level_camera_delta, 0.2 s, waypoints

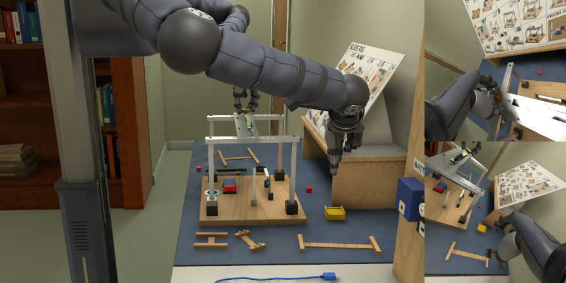R 263 328 855, 4 99 13, 29 -14 95, 44, tips 15 18 124, 24 76 125, 6 76 125, -10 40 66, -21 39 60. L 94 287 1222, 0 100 0, -75 0 -66, 31, tips 14 -23 125, 24 -70 126, 6 -69 125, -10 -41 66, -22 -39 60. Base. Camera 1362, -1 30 95, 100 2 0

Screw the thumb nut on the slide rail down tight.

R500500500500500500501t500500500i500500500m500500500r500500500l500500500 L500500500500500500491t501495500i500506500m500504501r500500500l500500500
